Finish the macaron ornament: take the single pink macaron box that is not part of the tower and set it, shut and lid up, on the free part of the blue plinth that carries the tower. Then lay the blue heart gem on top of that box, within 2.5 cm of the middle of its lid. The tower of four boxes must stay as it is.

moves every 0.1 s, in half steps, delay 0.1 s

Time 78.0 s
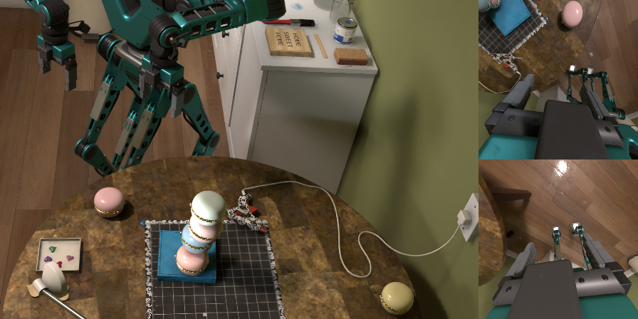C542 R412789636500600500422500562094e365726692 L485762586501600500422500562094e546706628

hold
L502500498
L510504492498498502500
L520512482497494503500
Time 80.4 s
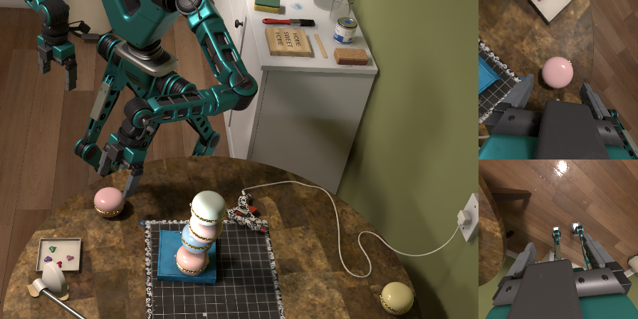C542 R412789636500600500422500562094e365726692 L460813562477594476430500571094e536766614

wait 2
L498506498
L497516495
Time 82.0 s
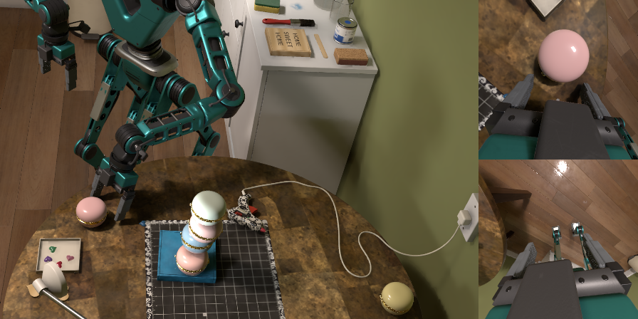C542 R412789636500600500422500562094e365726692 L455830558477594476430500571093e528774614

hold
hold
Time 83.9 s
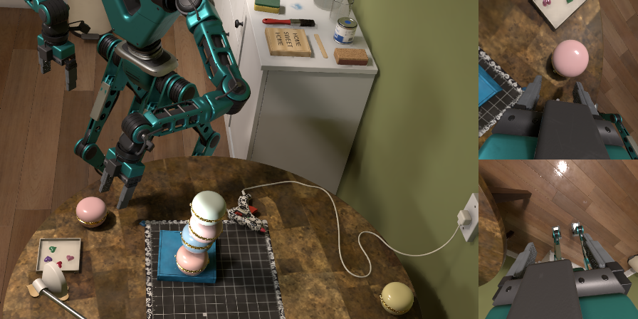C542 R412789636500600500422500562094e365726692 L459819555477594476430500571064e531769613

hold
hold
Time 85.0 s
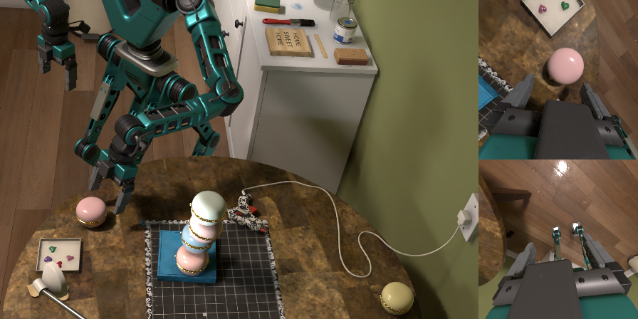C542 R412789636500600500422500562094e365726692 L454819553476594477430500571094e527771612

L458530478
L471538483
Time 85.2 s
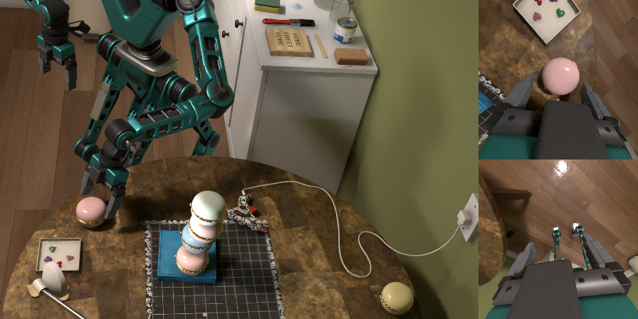C542 R412789636500600500422500562094e365726692 L449822550477594477430500571094e520772611

L484542488
L493532492
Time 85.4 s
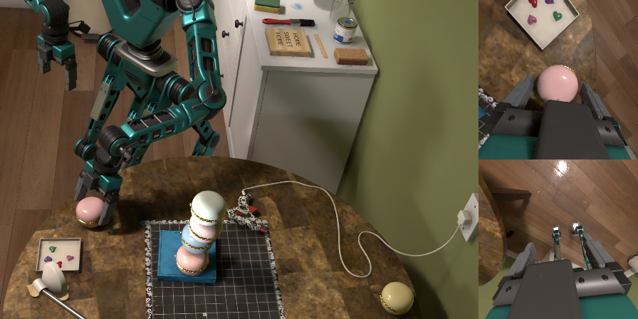C542 R412789636500600500422500562094e365726692 L446826548477594477430500571094e515774610

L497518495
hold
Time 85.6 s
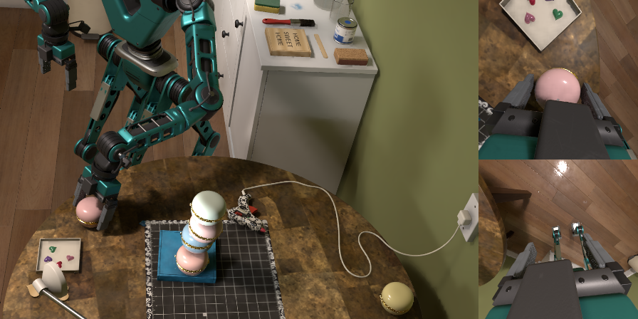C542 R412789636500600500422500562094e365726692 L446829547477594477430500571094e513775611

L498502500
L498500500498500500470
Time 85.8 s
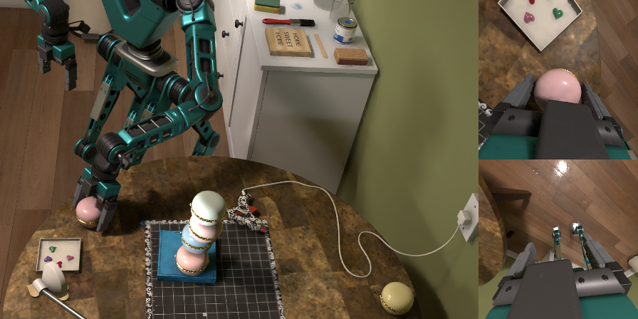C542 R412789636500600500422500562094e365726692 L445830547477594476430500571094e513776611

hold
hold
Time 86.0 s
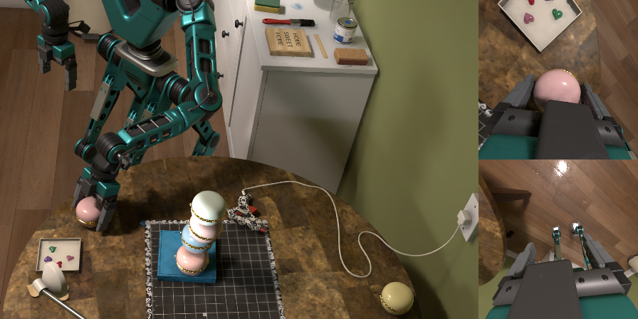C542 R412789636500600500422500562094e365726692 L445830547477594476430501571089e513776611

L502500500
hold
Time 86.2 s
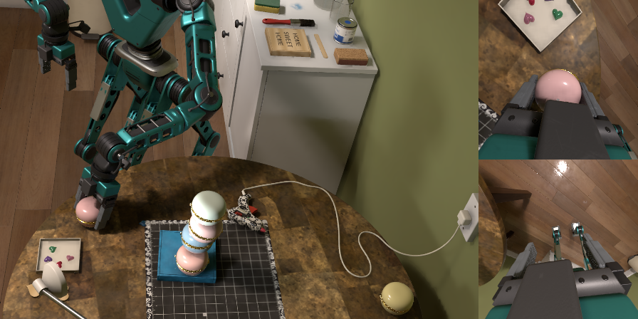C542 R412789636500600500422500562094e365726692 L445830547477594476430501571078e513776611

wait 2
L500496500
L500488500e505490497
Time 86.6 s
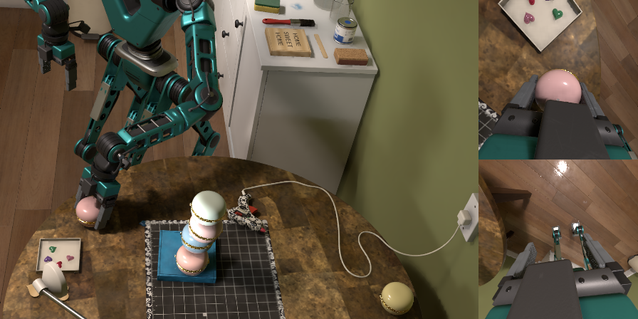C542 R412789636500600500422500562094e365726692 L445830547477594476430501571078e513776611

L502474498
L507464497
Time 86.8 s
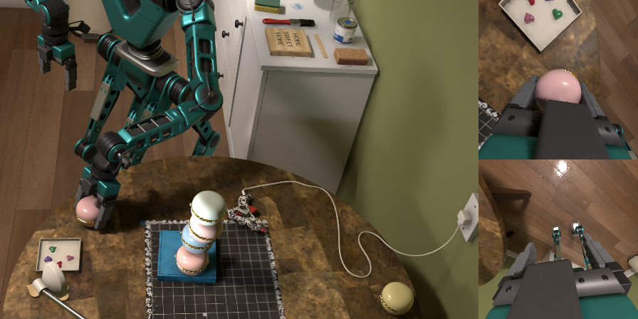C542 R412789635500600500422500562094e365726692 L445829547477594476430501571078e514775610

L513458495
L520460494
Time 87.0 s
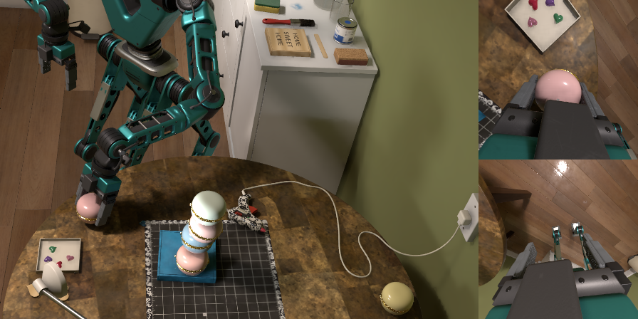C542 R412789636500600500422500562094e365726692 L446825547477594476430501571078e515773610

L518472494
L513482495
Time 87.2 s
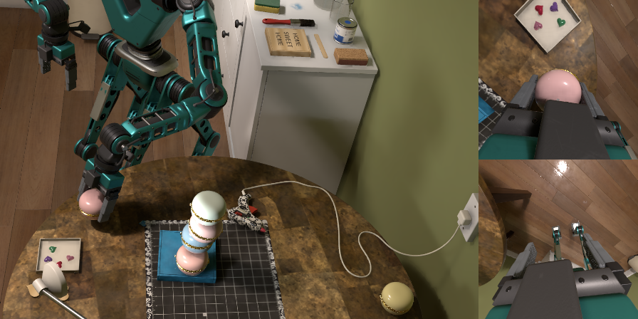C542 R412789636500600500422500562094e365726692 L448821547477594476430501571078e516772609

hold
hold
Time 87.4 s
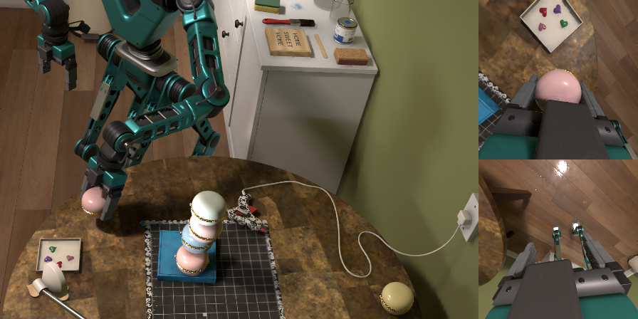C542 R412789636500600500422500562094e365726692 L450819546477594476430501571078e517771609

hold
L506498499500498500500
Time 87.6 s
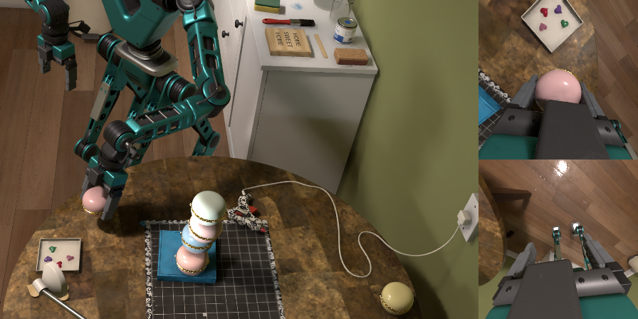C542 R412789636500600500422500562094e365726692 L450818546477594476430501571078e518771609

L515498497500494500500
L528500494500486502500
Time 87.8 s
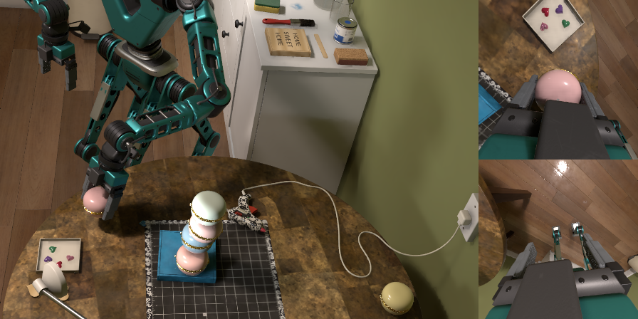C542 R412789636500600500422500562094e365726692 L451818546477594475429501570078e518771609

L541500493500480502500
L553500491502476500500
